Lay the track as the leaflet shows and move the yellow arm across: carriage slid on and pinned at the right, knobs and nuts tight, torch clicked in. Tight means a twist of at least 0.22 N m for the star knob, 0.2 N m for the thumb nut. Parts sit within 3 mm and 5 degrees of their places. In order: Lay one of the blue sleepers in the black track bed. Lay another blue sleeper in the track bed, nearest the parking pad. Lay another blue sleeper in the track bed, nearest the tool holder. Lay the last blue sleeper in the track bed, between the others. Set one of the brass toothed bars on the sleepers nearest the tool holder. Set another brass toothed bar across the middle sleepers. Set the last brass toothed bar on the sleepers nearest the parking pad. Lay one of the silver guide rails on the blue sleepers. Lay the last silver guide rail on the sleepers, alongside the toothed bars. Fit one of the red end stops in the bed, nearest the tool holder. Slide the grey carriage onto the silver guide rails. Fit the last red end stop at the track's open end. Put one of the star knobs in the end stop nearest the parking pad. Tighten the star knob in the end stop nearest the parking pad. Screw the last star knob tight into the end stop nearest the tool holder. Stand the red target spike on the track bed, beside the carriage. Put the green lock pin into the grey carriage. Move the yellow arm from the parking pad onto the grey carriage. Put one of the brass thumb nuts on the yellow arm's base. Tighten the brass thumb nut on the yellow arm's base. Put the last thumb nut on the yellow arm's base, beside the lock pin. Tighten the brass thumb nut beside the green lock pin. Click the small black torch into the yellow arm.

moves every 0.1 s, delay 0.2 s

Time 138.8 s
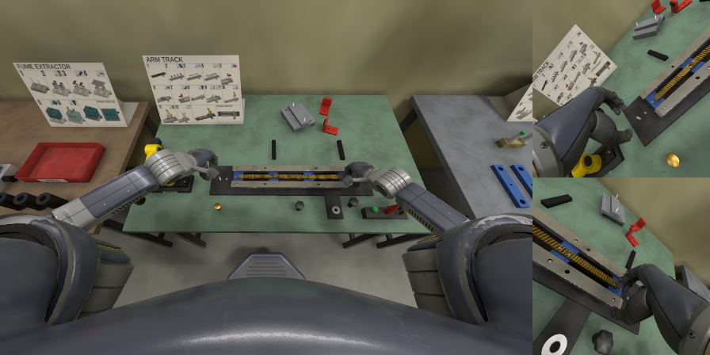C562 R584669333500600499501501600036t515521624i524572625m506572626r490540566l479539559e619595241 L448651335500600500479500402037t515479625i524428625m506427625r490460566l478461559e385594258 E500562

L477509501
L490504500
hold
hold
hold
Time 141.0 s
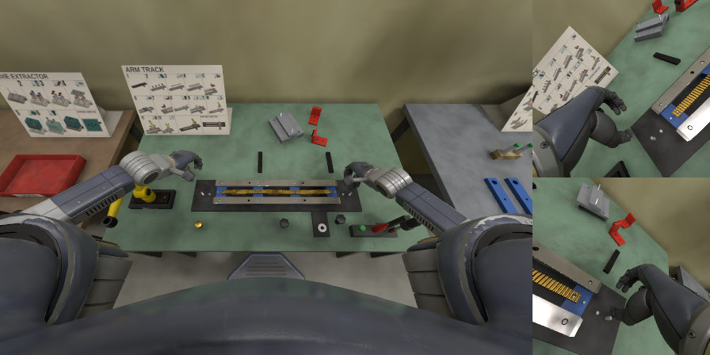C562 R584670334501600498501501600036t515521624i524572625m506572626r490540566l479539559e617595238 L435655335500600500474500403037t515479625i524428625m506427625r490460566l478461559e377584249 E500562

B546459499
B543461499
B539465499
B533471499
B526477499
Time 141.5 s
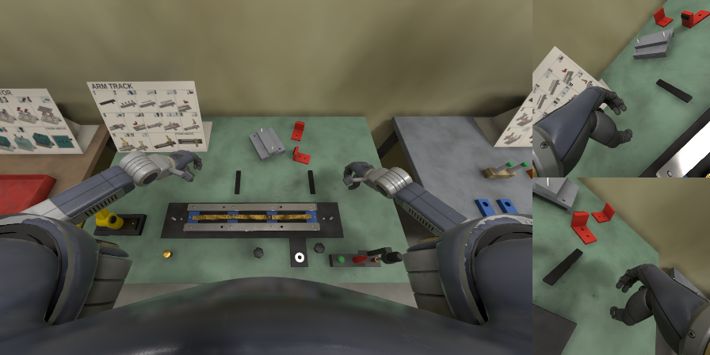C563 R584670333500600498501502600036t515521624i524572625m506572626r490540566l479539559e616595238 L435655335500600499474499403037t515479625i524428625m506427625r490460566l478461559e377584248 E500562

L497499497501500500500 B518484499
B509492500
hold
hold
hold
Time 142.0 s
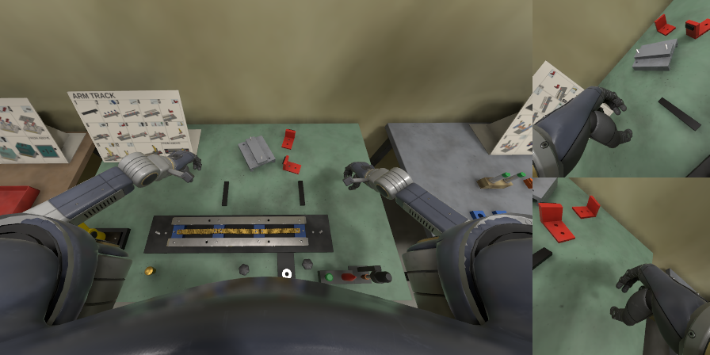C563 R583670332500600498501502600036t515521624i524572625m506572626r490540566l479539559e617595239 L434655334500600500474500403037t515479625i524428625m506427625r490460566l478461559e378584249 E500562

hold
L502501502
hold
hold
hold
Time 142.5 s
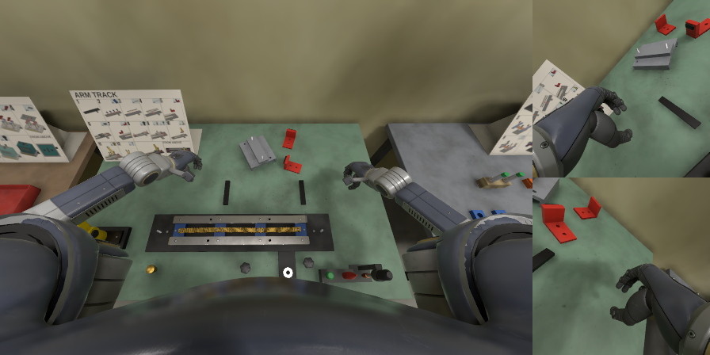C562 R584670334500600498501502600036t515521624i524572625m506572626r490540566l479539559e619595241 L435655335500600500474500403037t515479625i524428625m506427625r490460566l478461559e379584251 E500562

hold
R497499500500499500500i500501500m500501500
R487498506500492501500
R476496512499485501500
R470495515499483502500
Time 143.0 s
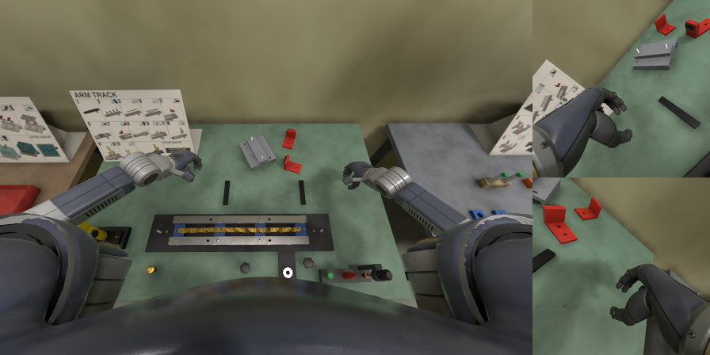C562 R583669334500600498499502600037t515521624i524573625m506573626r490540566l479539559e619595241 L435655335500600500474500403037t515479625i524428625m506427625r490460566l478461559e379585251 E500562

R469495515499482502500
R469494514499482502500
R469494513500482502500
R470495513500482502500e495475545
R470495514499482502500e490475547
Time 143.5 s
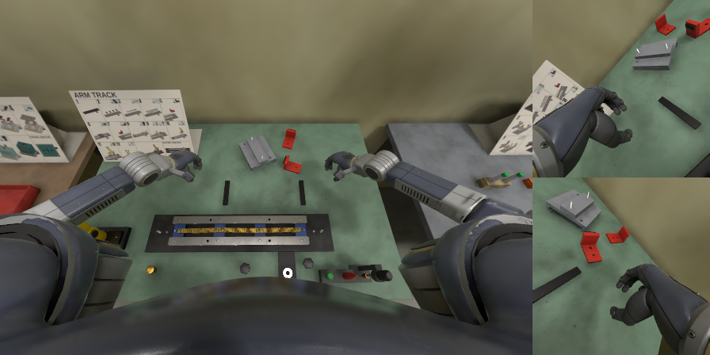C562 R568667341498600496469503595037t515521624i524573625m506573626r490540566l479539559e622586260 L435655335500600500474500403037t515479625i524428625m506427625r490460566l478461559e379585251 E500562

R470495515499482502500
R469495515499482502500
R469494514499482502500
R469494513500482502500
R470494514500482502500
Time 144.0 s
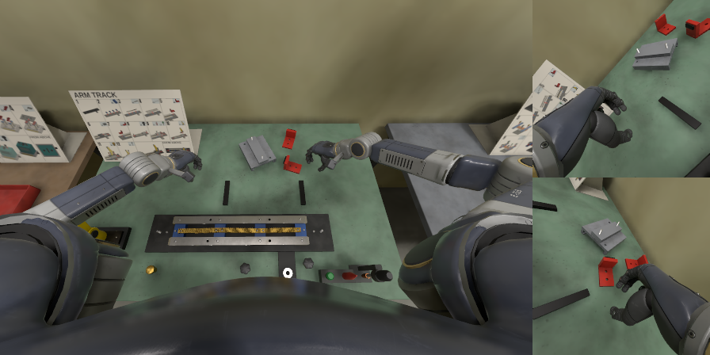C562 R550664351497600493435503576037t515521624i524573625m506573626r490540566l479539559e616576282 L435655335500600500474500403037t515479625i524428625m506427625r490460566l478461559e379585251 E500562

R469495514499482502500
R469495514499482502500e473512523
R470496514499482502500e470509524
R472500513500483502500e468509523
R475505511500486502500
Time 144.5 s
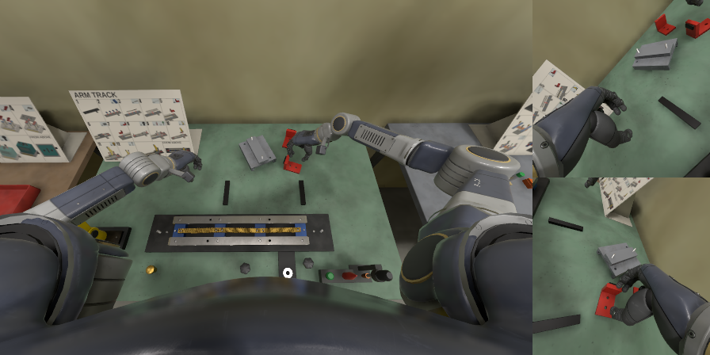C562 R532662359496599490413502550037t515521624i524573625m506573626r490540566l479539559e604584294 L435655335500600500474500403037t515479625i524428625m506427625r490460566l478461559e379585251 E500562

R485512506500492501500
R495517501500497500500
R501512499
hold
R501500499
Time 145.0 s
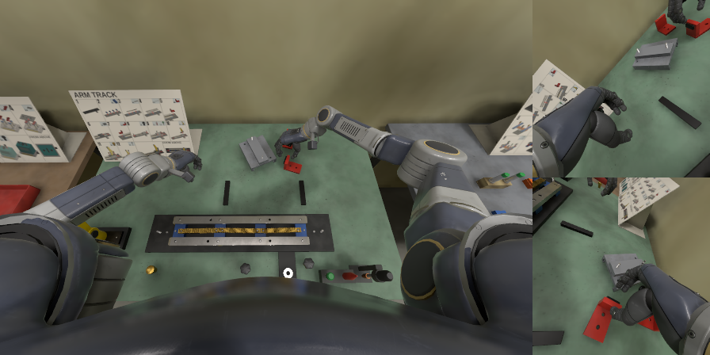C562 R524667363496599488406500533037t515521624i524573625m506573626r490540566l479539559e590590302 L435655335500600500474500403037t515479625i524428625m506427625r490460566l478461559e380585250 E500562

hold
hold
hold
R502508499
R503516500
R501519499
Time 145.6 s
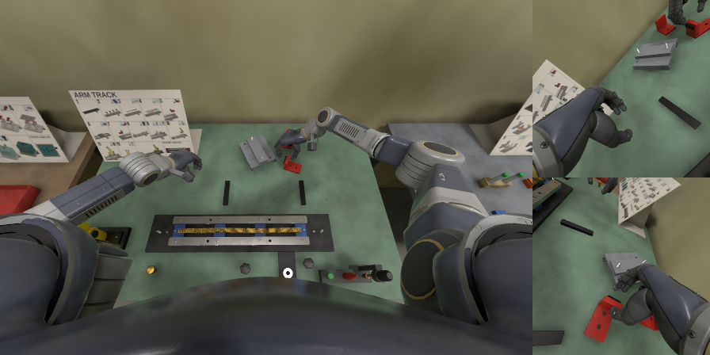C562 R524668363496599489406500534037t515521624i524573625m506573626r490540566l479539559e590590302 L435655335500600500474500403037t515479625i524428625m506427625r490460566l478461559e379585250 E500562

R501518499
R501511499
hold
hold
Rt500504500i500496500m500495500
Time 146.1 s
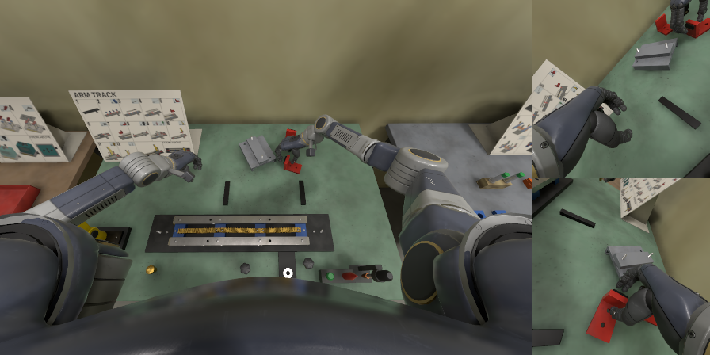C562 R524677363496599488406500534037t515521624i524573625m506573626r490540566l479539559e585595301 L435655335500600500474500403037t515479625i524428625m506427625r490460566l478461559e379585250 E500562

Rt500505500i500495500m500494500
Rt500505500i500495500
Rt500505500i500495500m500494500
Rt500504500i500495500m500494500
Rt500504500i500495500m500494500
Rt500504500i500495500m500494500
